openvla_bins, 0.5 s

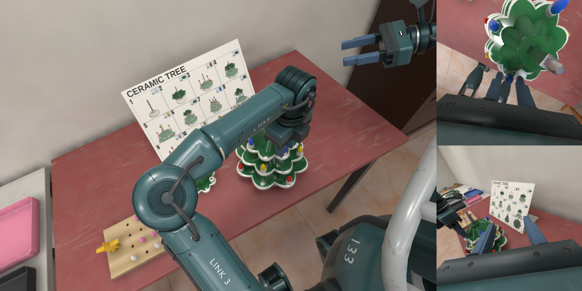R 331 -237 595, -90 5 44, 20 -83 52, 56. L 172 6 602, 15 56 82, 74 -61 28, 28. Base. Camera 1518, -15 -55 -82

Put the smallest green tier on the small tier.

128 128 128 128 128 128 129 123 111 103 129 127 128 64 128 128 128
